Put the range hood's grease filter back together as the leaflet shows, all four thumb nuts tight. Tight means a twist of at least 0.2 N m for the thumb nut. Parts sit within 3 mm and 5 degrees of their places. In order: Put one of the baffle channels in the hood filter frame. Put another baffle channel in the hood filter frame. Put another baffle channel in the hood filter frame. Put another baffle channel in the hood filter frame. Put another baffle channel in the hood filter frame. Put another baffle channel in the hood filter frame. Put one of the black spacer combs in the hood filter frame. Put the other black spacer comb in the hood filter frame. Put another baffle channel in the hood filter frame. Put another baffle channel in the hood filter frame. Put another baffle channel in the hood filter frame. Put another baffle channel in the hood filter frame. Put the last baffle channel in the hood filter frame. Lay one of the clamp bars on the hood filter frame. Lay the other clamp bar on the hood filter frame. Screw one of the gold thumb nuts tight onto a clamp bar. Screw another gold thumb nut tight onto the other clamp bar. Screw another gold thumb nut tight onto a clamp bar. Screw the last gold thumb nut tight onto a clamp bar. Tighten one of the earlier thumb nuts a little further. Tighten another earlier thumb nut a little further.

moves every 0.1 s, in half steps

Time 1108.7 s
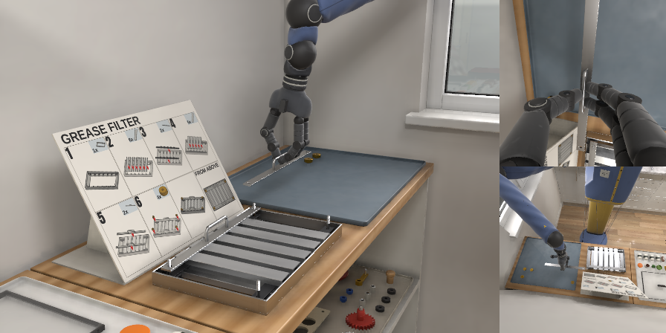C516 R515593598483598510585520451001t500489676i515513678m485512678e619463634

R503496388e453502484
R501496390e449504482
R504496390e444502478
R504496390499498498500
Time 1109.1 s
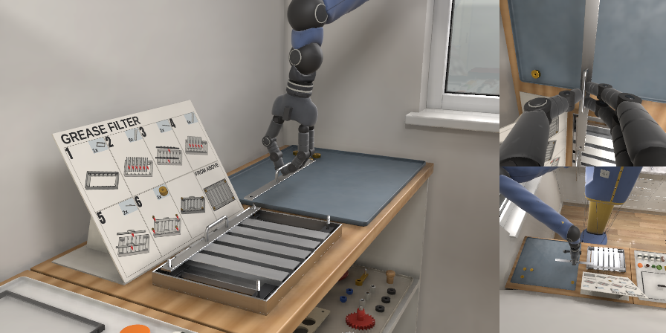C516 R516593574483598510585520452001t500489676i515513678m485512678e607463629

R503496388
R503496388
R504498390e428506462
R503496388e423504456
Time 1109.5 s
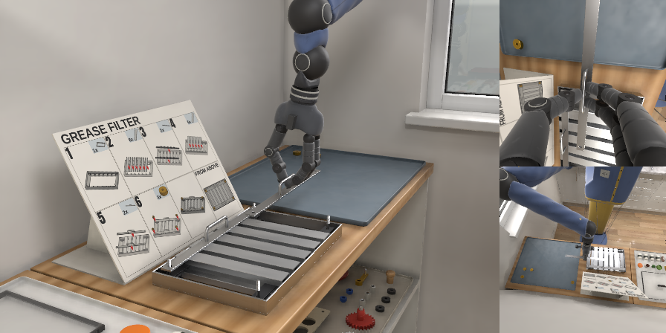C516 R516593553483598510586519452001t500489676i515513678m485512678e591464621

R501496390500498500500e423504451
R501496390e427506451
R503496388e426506446
R504498390e425508440
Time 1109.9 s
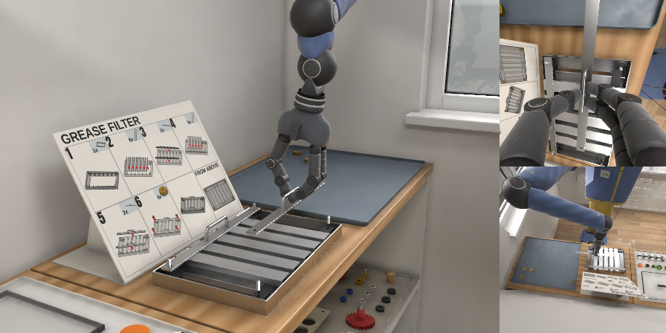C516 R517593526483598510586520453001t500489676i515513678m485512678e573464609

R504496390e423506434
R504498390e426508432
R502500394500498500500e431506428
R502506408e435480421
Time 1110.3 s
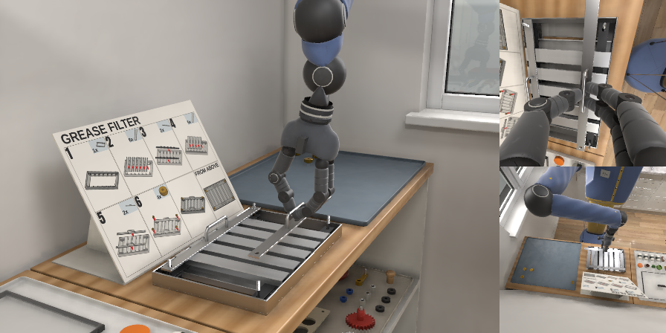C516 R517594503483598509586519454001t500489676i515513678m485512678e555466592

R502506426e448468432
R503512452e470494460
R503516476e488514486
R502508492e499512503
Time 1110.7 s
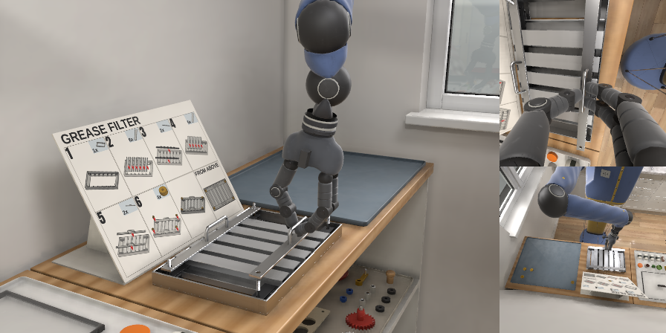C516 R518597494483598510586519454001t500489676i515513678m485512678e546463580

R501500497e502506503
Re503502505
hold
hold
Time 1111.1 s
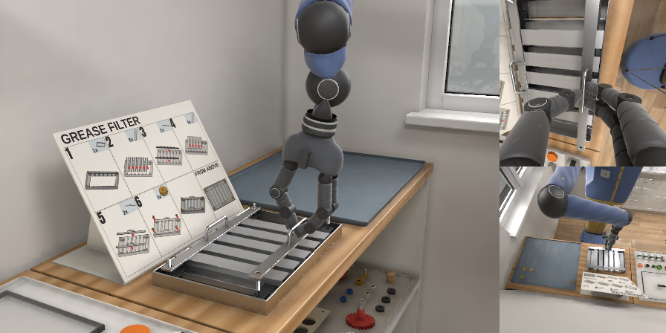C516 R517597494483598509586519454001t500489676i515513678m485512678e546463580

R502500496
R504502495500502500500
R502502496
R502504499
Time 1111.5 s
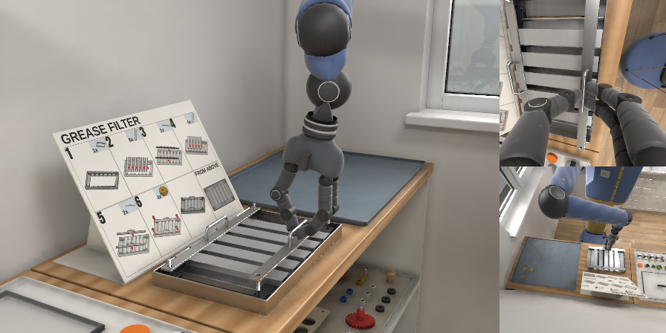C516 R518598494483598509586519453001t500489676i515513678m485512678e546464580

R501504497
R502502496
R502502496
R501502497i500486495m500485494
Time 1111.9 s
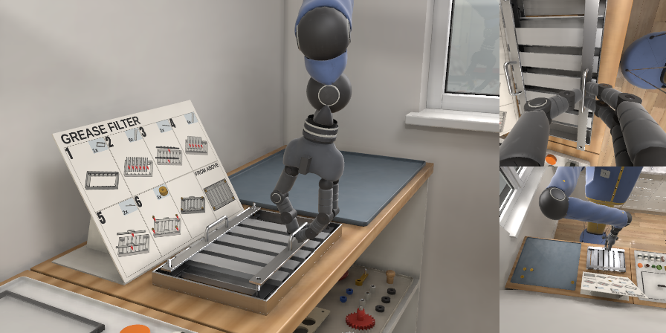C516 R518600494483598509586519453001t500489676i515513678m485512678e546466580

R501502497
R502502499
hold
hold
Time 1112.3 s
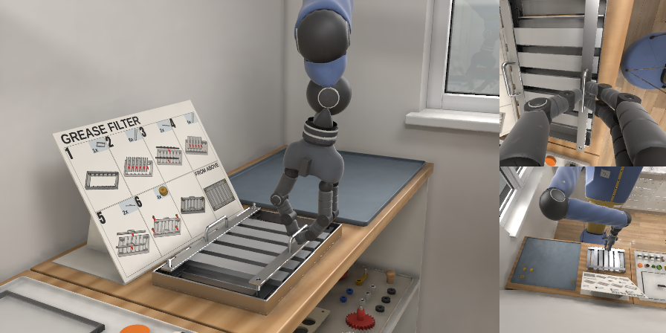C516 R518601494483598509586519453001t500488676i515513678m485512678e546466580

hold
R501498497
R501502497
R501504497
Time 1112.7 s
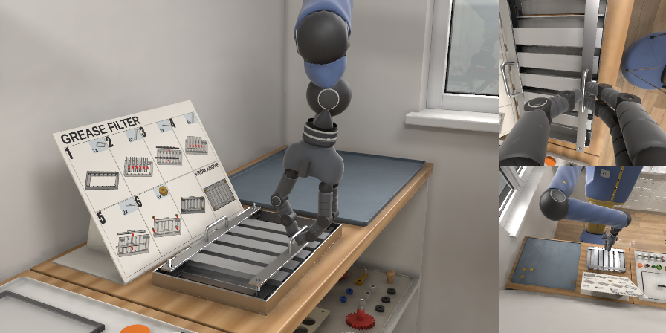C516 R518601494483598509586519453001t500488676i515513678m485512678e545467580

R501504497
R501504497
R502506496
R502504496
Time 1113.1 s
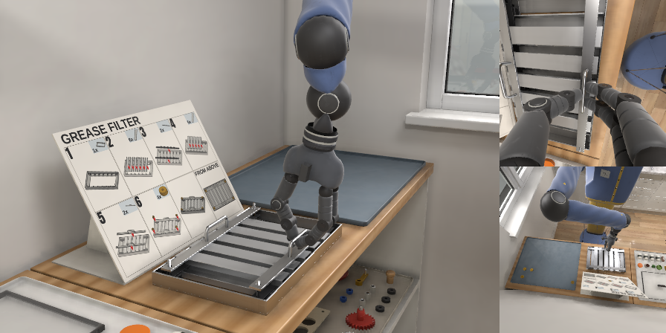C516 R518603494483598509586519453001t500488676i515513678m485512678e545468580

R499504496
R499504496
R501504497
R501496497
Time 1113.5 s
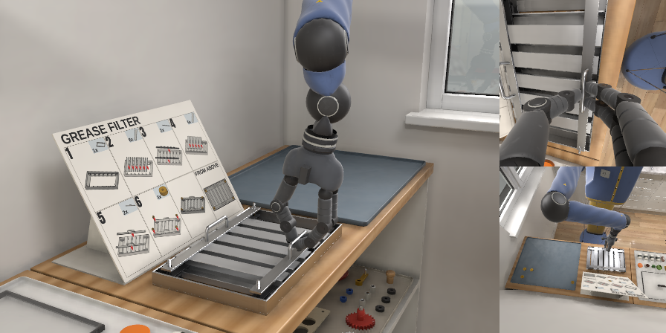C516 R518604494483598509586519453001t500488676i515512678m485511678e545469580

hold
hold
hold
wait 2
R501498497t500510496i500492497m500491497
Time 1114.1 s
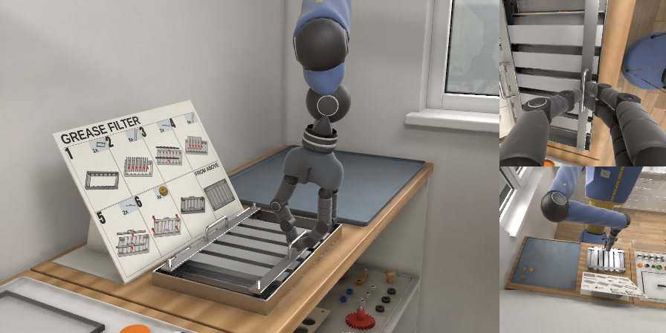C516 R518604494483598509586519453001t500488676i515512678m485512678e545469580

Rt500502499i500499499m500498499
Rt500499500i500501500m500501500
Rt500498500i500503500m500503500
Rt500497500i500503500m500504500
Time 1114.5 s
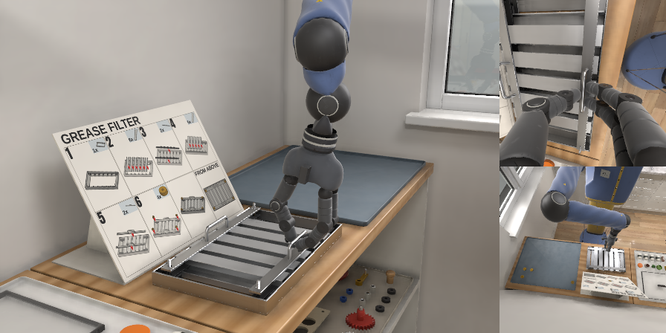C516 R518604494483598509586519453006t500485677i515514678m485514678e545469580

Rt500494500i500506500m500506500
Rt500494500
Rt500496500
Ri500501500
hold
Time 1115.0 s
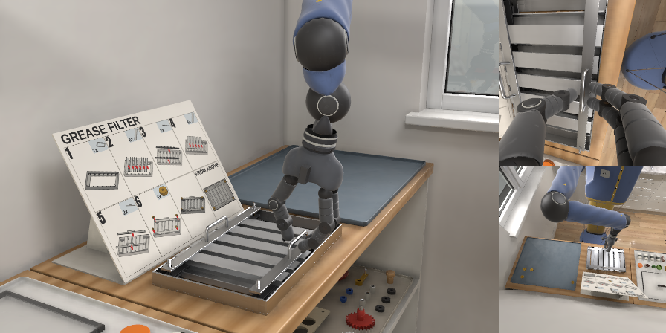C516 R518604494483598509586519453017t500479677i515519678m485519678e545469580

R502494499499500498500
R498480504494500492500
R495472511491500484500
R492474520490500478500
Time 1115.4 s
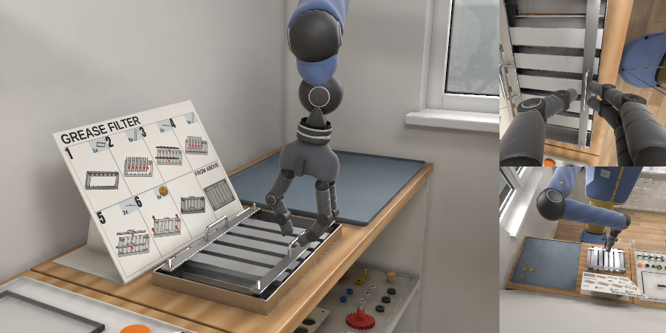C516 R517601495487599507587514452017t500479677i515519678m485519678e548468584

R490480521489500481500
R491486518494500487500
R494490512497500492500
R497494502
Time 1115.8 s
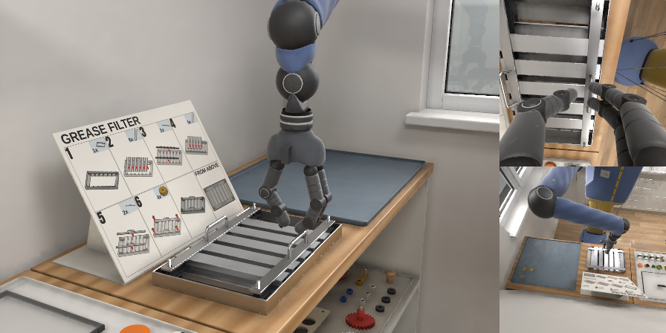C516 R516598500500600500588500452017t500479677i515519678m485519678e553467589

R499496498
hold
hold
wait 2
R501500497
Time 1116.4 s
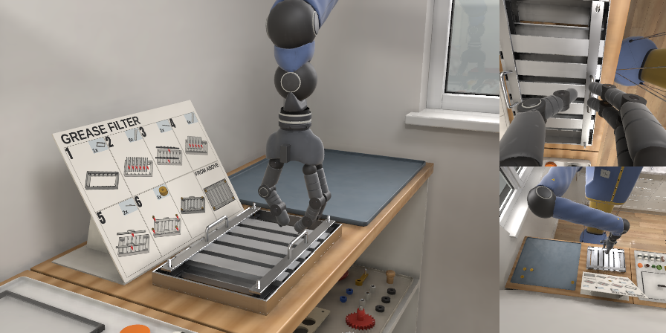C516 R516598500500600500588500452017t500479677i515519678m485519678e553466590

hold
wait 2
Rt500498501i500502501m500502501
Rt500484505i500516504m500516504
Rt500459507i500535505m500535505
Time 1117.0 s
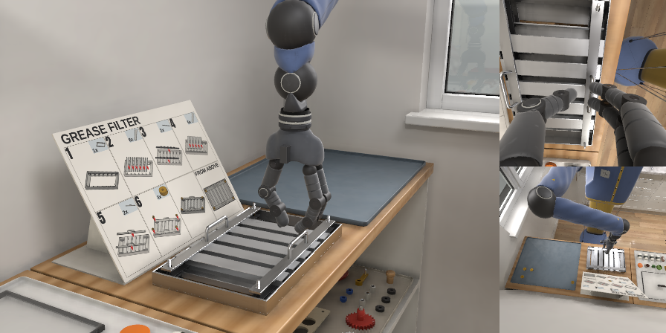C516 R516598500500600500588500452025t500475678i515523680m485523680e553467590

Rt500445503i500556502m500556502
Rt500447495i500552497m500552497
Rt500468494i500538494m500538494
Rt500482495i500519495
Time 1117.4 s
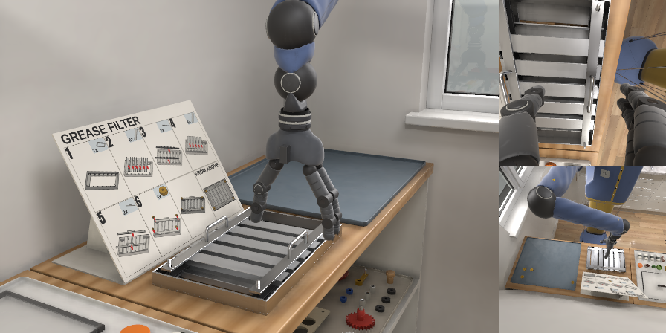C516 R516598500500600500588500452145t500415679i515582681m485582681e553467590

Rt500492497m500508497
hold
R501498502t500506499i500494499m500495499
R502498513t500512500i500489500m500489500
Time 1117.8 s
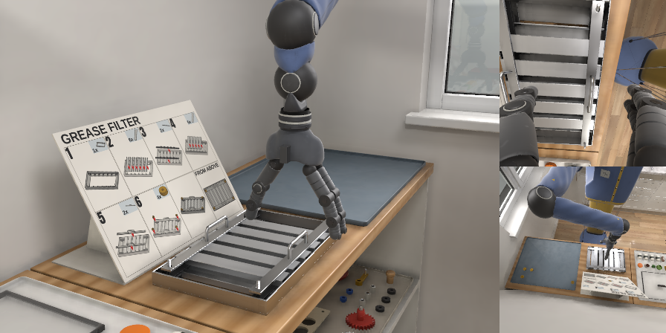C516 R516598500500600500588500452152t500409677i515588679m485588678e553467590

R502500528t500512500i500489500m500489500
R504500541500498500500t500510500i500489500m500489500
R505500550500496500500t500507499i500490499m500489499e535494537
R505502557500496500500t500506499i500490499m500489499e539492539
